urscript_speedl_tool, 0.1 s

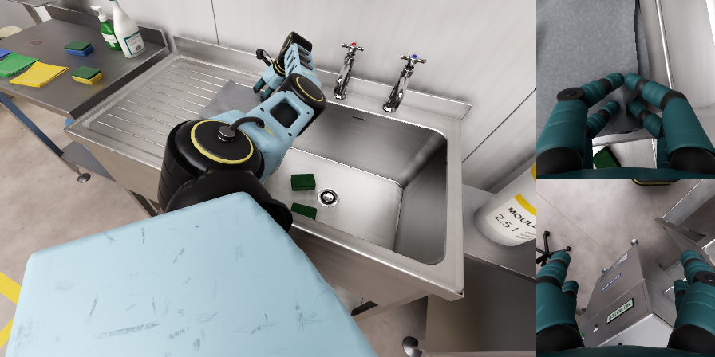R 426 269 -177, 0 100 0, -34 0 94, 112, tips 19 -66 131, 19 66 131, -19 66 131, -19 -66 131. L -24 506 759, -46 83 31, 55 0 84, 0, tips 18 6 131, 19 -9 131, -19 -14 133, -19 12 132. Camera 1437, 0 80 60, 100 0 0

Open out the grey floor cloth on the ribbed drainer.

speedl(in_tool([0.000, 0.000, 0.000, 0.00, 0.00, 0.00]), a=5) # right
rq_move(0) # right
set_thumb([0.000, 0.000, 0.000]) # right
set_index([0.000, 0.000, 0.000]) # right
set_middle([0.000, 0.000, 0.000]) # right
set_ring([0.000, 0.000, 0.000]) # right
speedl(in_tool([0.016, -0.001, -0.023, 0.00, 0.00, 0.00]), a=5) # left
rq_move(255) # left
set_thumb([0.000, -0.024, 0.001]) # left
set_index([0.000, 0.019, -0.001]) # left
set_middle([0.000, 0.000, 0.000]) # left
set_ring([0.000, 0.035, 0.003]) # left
